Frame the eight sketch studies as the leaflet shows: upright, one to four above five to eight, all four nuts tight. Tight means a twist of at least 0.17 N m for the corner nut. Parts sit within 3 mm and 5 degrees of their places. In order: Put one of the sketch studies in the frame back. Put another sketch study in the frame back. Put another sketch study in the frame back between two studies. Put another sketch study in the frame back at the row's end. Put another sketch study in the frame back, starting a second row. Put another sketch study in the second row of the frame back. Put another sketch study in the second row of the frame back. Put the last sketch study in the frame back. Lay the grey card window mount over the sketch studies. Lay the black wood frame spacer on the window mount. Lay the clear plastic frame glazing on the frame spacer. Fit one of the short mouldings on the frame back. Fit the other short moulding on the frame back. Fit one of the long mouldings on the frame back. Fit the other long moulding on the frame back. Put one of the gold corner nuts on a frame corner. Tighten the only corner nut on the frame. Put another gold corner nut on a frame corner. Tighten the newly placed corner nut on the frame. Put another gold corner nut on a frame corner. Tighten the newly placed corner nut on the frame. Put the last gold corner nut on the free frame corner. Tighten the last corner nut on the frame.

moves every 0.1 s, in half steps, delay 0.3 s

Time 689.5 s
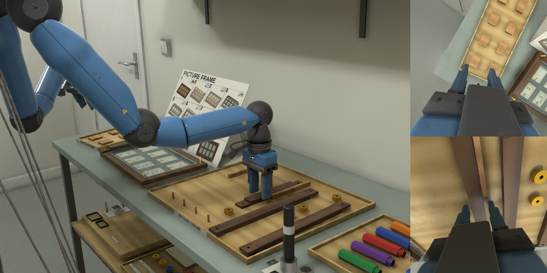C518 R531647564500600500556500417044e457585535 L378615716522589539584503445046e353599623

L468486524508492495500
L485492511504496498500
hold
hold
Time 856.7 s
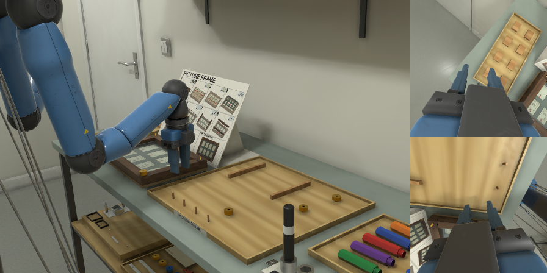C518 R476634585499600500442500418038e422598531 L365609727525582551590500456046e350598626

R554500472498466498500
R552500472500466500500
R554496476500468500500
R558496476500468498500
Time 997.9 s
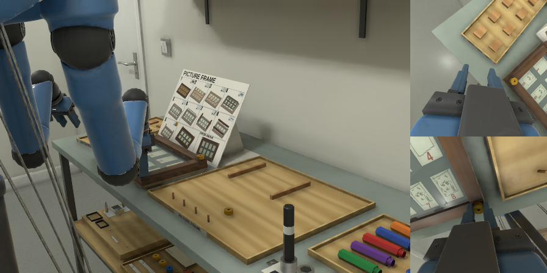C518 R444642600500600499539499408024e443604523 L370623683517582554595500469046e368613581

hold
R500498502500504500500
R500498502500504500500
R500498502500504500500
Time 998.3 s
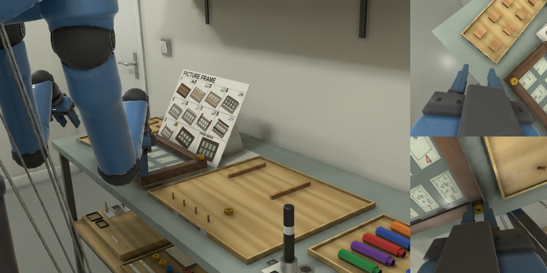C518 R444642600500600500534500406024e443604523 L370623683517582554595500469046e368613581

R500498502500504500500
R500498502500504500500
R500498502502504500500
R500500500500500500500
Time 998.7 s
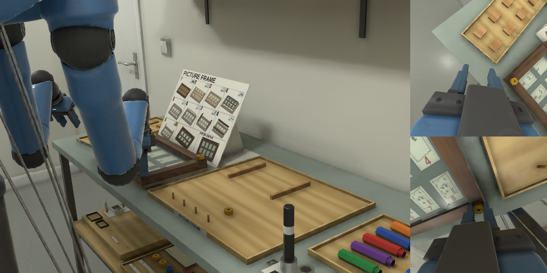C518 R445642600500600499532499405024e443604524 L370623683517582554595500469046e368613581

hold
hold
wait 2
R500500500500500500515 L500500500500500500491
R500500500500500500514
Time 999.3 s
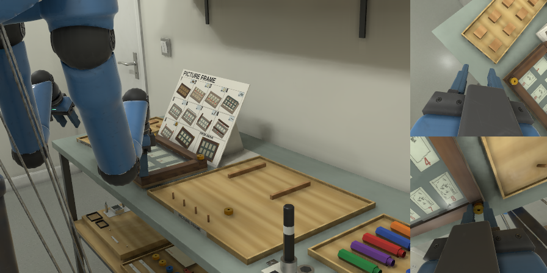C518 R445642600500600499531499405024e443604524 L370623683517582554595500469046e368613581

hold
hold
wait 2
R500498500 L502498500
R508486499 L520502499498500500500
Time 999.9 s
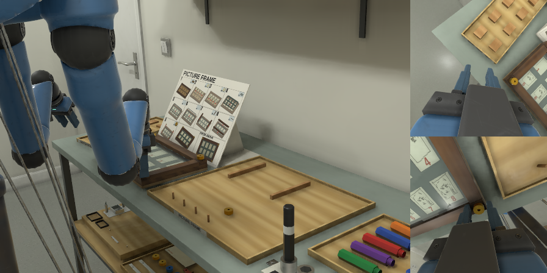C518 R445642600500600499531499405038e443604524 L370624683517582554595500469037e368613581

R520472501504502500500 L544506497494498500500
R543464507510506499500 L570508495492498501500
R563464509514510499500 L586506494490498501500
R575468506516512497500 L592504495488498501500
R578474500514514497500 L594502497488500501500
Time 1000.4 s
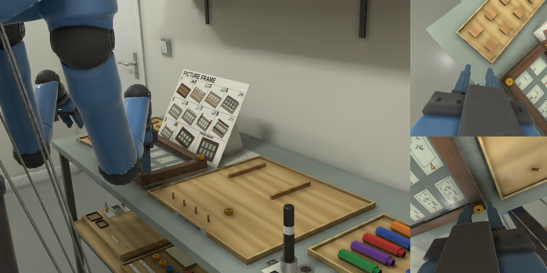C518 R448638601500600502530502405038e444604524 L376625682516584552595500470037e369613581

R579482488510516497500 L592504495490500499500
R579488478506516498500 L590508491490498499500
R578490474506516498500 L589508487488498501500
R578492472504516496500 L589508483488498499500
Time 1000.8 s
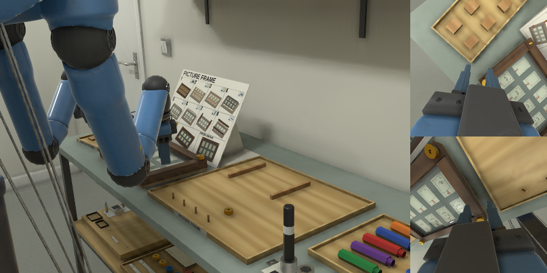C518 R465632601503599513520512403038e449605522 L397626681515588545596498471037e374612585

R580494472504516496500 L588506469488496497500
R582492474504518498500 L585506456488494497500
R582492470504518498500 L585504452488494497500
R578490468506516496500 L585506452486496497500
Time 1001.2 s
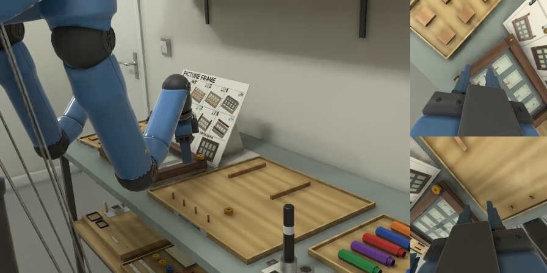C518 R482630595506599516509515402038e454606518 L417628677514592537596495474037e381610589

R576490468506516496500 L583506454486496497500
R574490468504516498500 L581504454486494497500
R574492466504516498500 L581504454488494497500
R574496464504518496500 L581506454488496497500
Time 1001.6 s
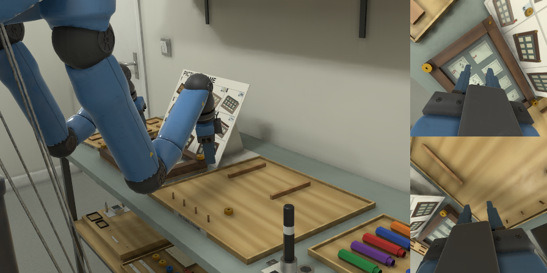C518 R500628588511598519496519402038e460607515 L436629667514595528597492479037e388609590

R565498457502518498500 L581504450488496497500
R558496448500518498500 L580506444488494497500
R556496440500518498500 L570506439488492499500
R553498436500518498500 L559504433490492501500
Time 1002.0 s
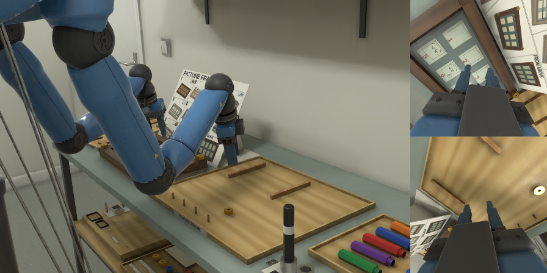C518 R516627580515597520483522404038e465606512 L454630656515597520598488484037e395606590

R553498432500518498500 L557502426492492501500
R553500432500518498500 L556502418494492500500
R553498436500518498500 L558502417494494502500
R552496440500518498500 L560500423492494503500
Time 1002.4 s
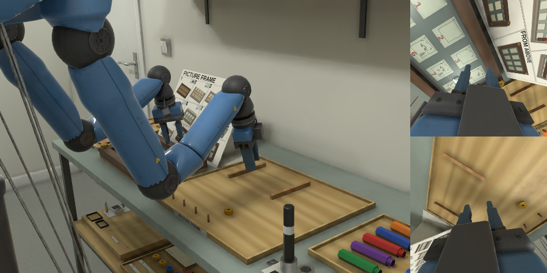C518 R529626567518597518470522407038e468607507 L469632642514598513599487491037e403604589

R552496440500520498500 L559500427492492501500
R554498438500520498500 L559502427492492501500
R554496438500518498500 L555502424492492501500
R553492436500518498500 L550500422492492501500
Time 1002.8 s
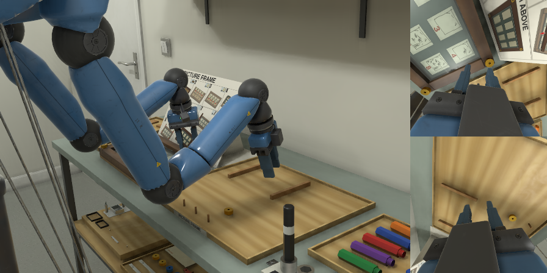C518 R540626552521597515458523412038e471608503 L482632624511599509599489497037e409603584

R547492430500518498500 L540504419494492502500
R537496425500518500500 L532506415496492504500
R530500422500520500500 L527508410496494504500
R526502422500520498500 L529510408498494504500
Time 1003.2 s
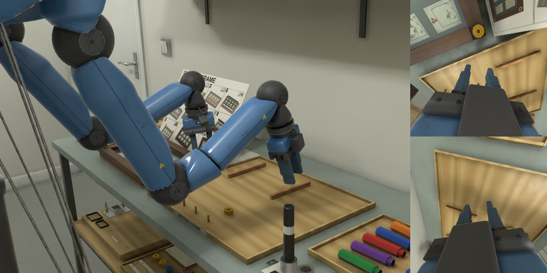C518 R552625538524596512446524419038e475607499 L494633606510599504599490505037e416600579

R520502422498518500500 L527512410498492504500
R518502420498518500500 L526512414496492504500
R518500418500518498500 L524512414496494504500
R518500416500518500500 L524510412498494504500
